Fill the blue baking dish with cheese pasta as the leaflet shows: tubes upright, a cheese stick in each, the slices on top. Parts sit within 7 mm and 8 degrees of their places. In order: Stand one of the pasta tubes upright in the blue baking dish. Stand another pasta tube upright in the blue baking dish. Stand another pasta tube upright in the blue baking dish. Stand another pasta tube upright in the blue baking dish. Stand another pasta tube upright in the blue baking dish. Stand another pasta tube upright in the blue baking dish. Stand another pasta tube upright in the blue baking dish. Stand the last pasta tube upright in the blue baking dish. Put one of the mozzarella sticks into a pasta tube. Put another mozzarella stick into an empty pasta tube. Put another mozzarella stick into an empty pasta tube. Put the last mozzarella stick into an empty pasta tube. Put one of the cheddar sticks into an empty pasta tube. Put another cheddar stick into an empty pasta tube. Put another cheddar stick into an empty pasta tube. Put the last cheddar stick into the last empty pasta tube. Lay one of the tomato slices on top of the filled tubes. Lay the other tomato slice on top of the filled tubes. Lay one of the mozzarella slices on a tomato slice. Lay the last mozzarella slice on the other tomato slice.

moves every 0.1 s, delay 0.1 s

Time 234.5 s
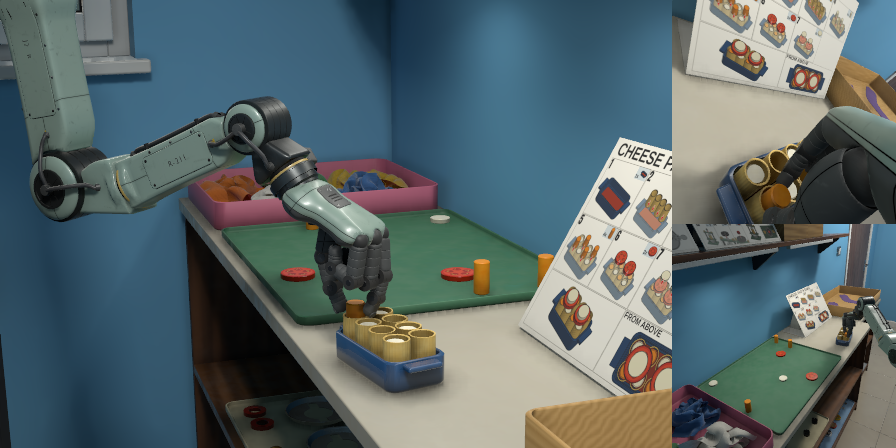C513 R503603583502600499586498448012t519535648i521578650m509554576r487552568e401572635

Rm500497505r500499506
Rm500498509r500499506
Rm499499508r500499506
Rm499501507r500498505
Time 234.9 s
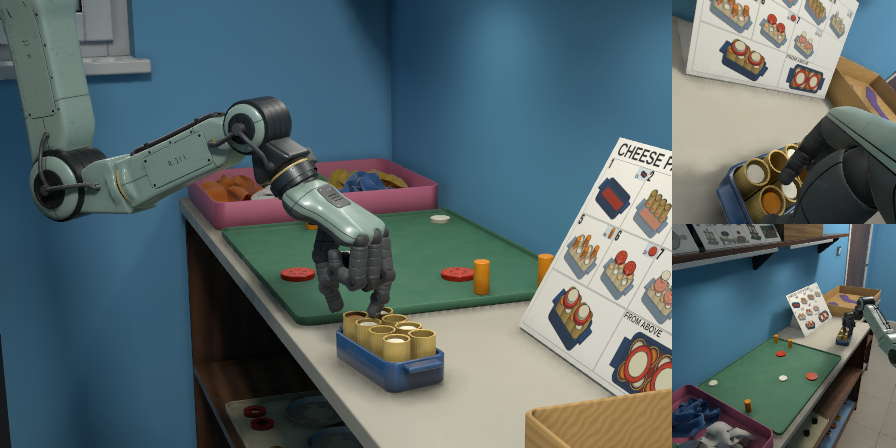C513 R503602583502600499586498448020t519528648i520585650m509551583r487550574e401572635

Rr500498505
hold
Rm500501502
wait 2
R500495500
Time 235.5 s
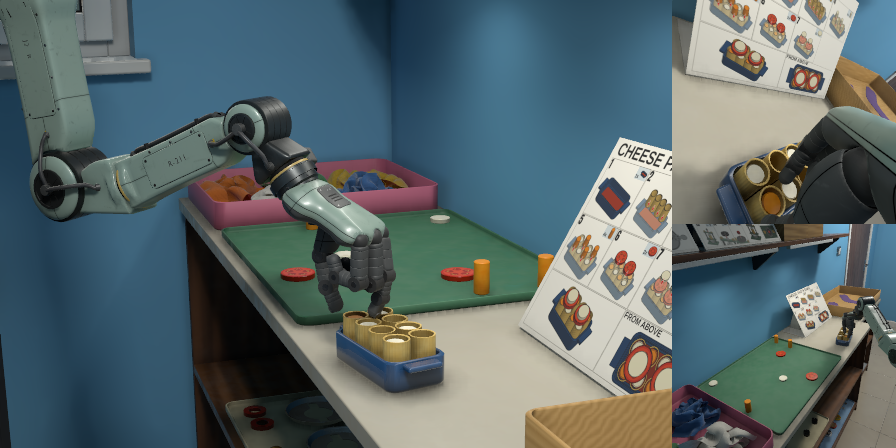C513 R503603583502600499586498448021t519528648i520585650m508552589r487548580e401572635

R501489501
R504487505
R508488510500498500500
R515492519500496500500
